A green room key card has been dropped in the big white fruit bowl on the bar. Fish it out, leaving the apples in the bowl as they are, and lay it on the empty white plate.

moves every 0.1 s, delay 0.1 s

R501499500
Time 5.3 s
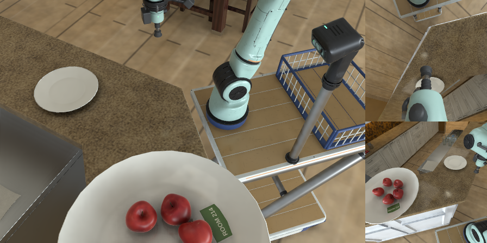C552 R482652449500600500529500404040e572615470

R501499499
R502500497
R504500490500502500500
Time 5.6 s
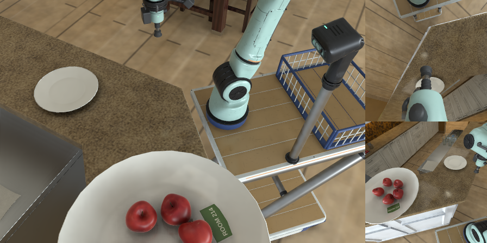C552 R482652448500600500529500404040e572615470

R507500481500504499500
R509501470501506498500
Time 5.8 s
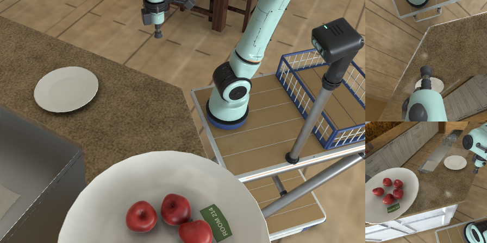C552 R483652446500600500527500404040e572615470

R511502460501509498500
R513503454501511497500
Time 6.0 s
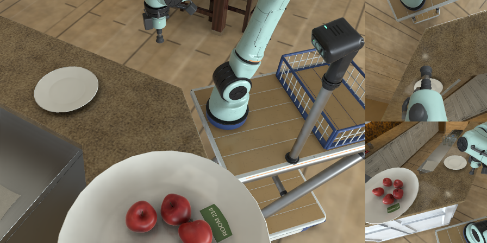C552 R485653436502600501519501402040e571615469

R514503451501512496500
R514503451501513496500
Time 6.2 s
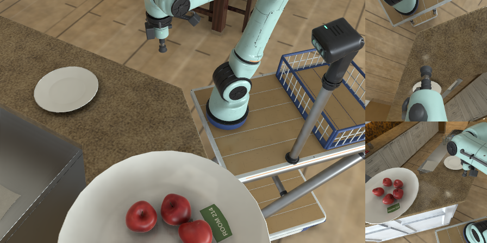C552 R488654425505600502510502401040e568614467

R515503451501515496500
R514503451501516496500
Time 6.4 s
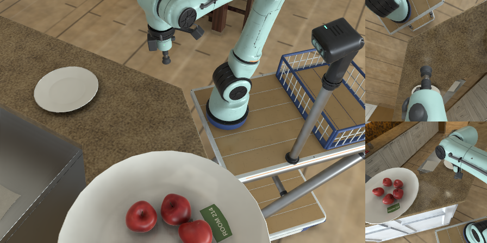C552 R491654417508600503502502400040e564613465

R514503451500516496500
R514504451500516496500
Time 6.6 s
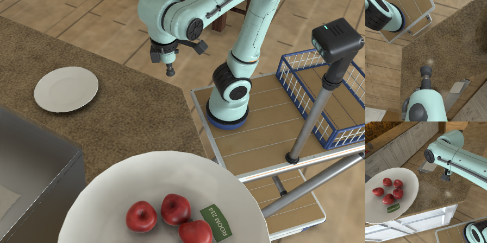C552 R494655406511599503490504401040e559613463

R514504451501516495500
R514504451501516495500
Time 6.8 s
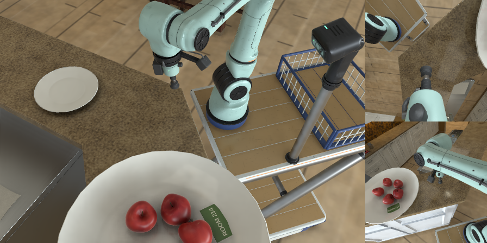C552 R497656394515599502478505403040e553612460

R514505451501517496500
R514505451501517496500
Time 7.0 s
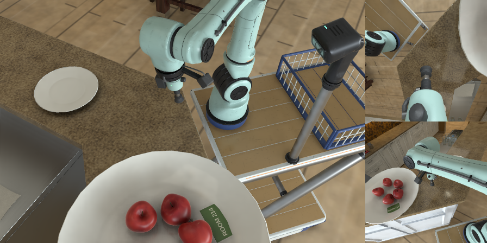C552 R500657383518598501466507406040e545612457

R513505452501516495500
R513506452500516495500
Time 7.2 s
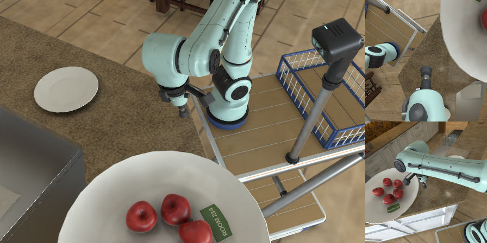C552 R503659373522598500455510411040e537613452

R514507451500516496500
R514507451501515497500
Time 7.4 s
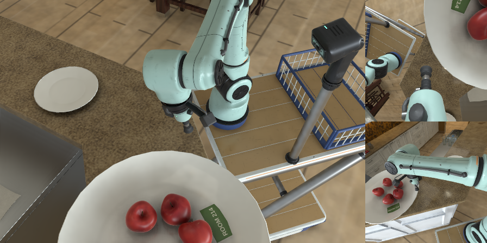C552 R506660362525597498445512418040e530614447

R513507451501514496500
R513508452500513496500
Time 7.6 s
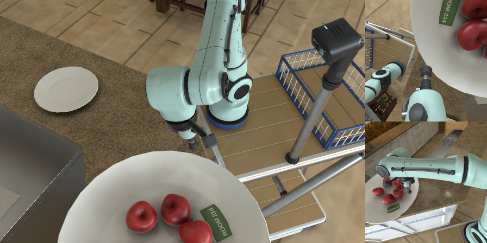C552 R509662351527596496436515424040e524617439

R513509454500512497500
R512509458500510498500
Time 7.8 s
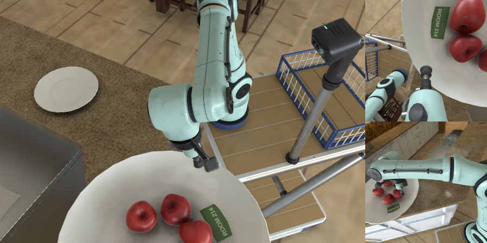C552 R512664338530595494428518433040e520620432

R511509464500508498500
R509507472500506499500
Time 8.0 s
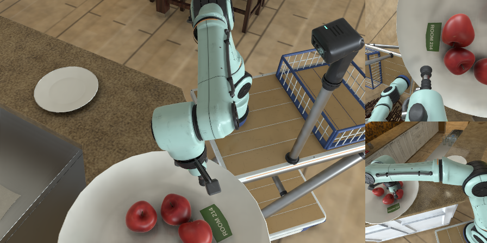C552 R514666331531595493425519436040e518624425

R507505480
R504503488
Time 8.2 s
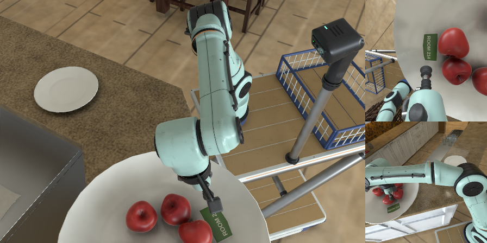C552 R516668325531595492423520439040e517626421

R502501494
hold
